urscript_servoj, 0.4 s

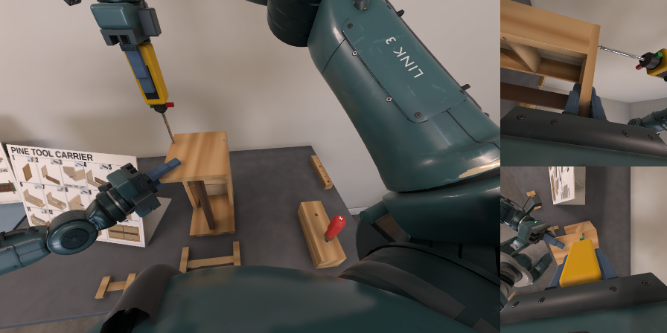R joints 122 0 -106 45 -57 102 -26, 538 -19 461, 1 0 -100, 94 -34 1, 42. L joints 82 48 -110 117 95 22 -111, 451 -6 292, 42 -91 0, 0 0 100, 15. Torso joints 482. Base. Head -26 45. Camera 101 -36 593, 64 -31 -70, -44 -90 0
servoj([2.1262, -0.0034, -1.8529, 0.7859, -0.9945, 1.7729, -0.4570]) # right
rq_move(158) # right
servoj([1.4325, 0.8357, -1.9195, 2.0502, 1.6663, 0.3773, -1.9435]) # left
rq_move(221) # left
set_torso([0.482])
set_base([0.000, 0.000, 0.0000])
set_head([-0.4502, 0.7813])

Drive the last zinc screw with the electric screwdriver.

servoj([2.1009, -0.0192, -1.8623, 0.7609, -0.9940, 1.7796, -0.4600]) # right
rq_move(181) # right
servoj([1.4327, 0.8357, -1.9203, 2.0479, 1.6552, 0.3763, -1.9313]) # left
rq_move(255) # left
set_head([-0.4488, 0.7814])
